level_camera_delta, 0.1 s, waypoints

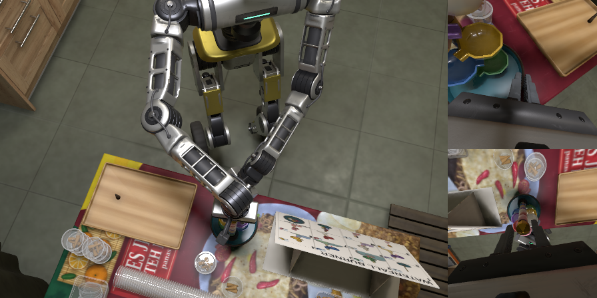R 31 1123 251, 0 100 0, -99 0 15, 37. L -1 1317 348, -59 70 -40, -55 1 83, 8. Camera 2070, 0 93 38, 100 0 0

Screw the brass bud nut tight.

R501500499500447500500 L500500501501500500493
